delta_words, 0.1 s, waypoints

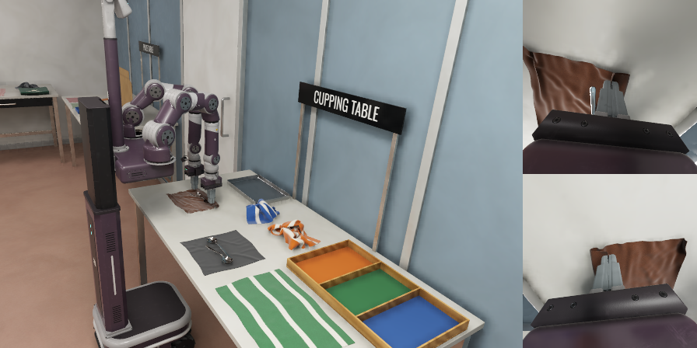R -202 846 1795, 0 100 0, -80 0 -60, 1. L -312 852 1970, 0 100 0, 79 0 62, 2. Base. Camera 885, 2 36 93, 100 -6 0

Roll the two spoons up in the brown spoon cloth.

R right 0 close 1 L right 0 tipaway 0 close 2 B500500500
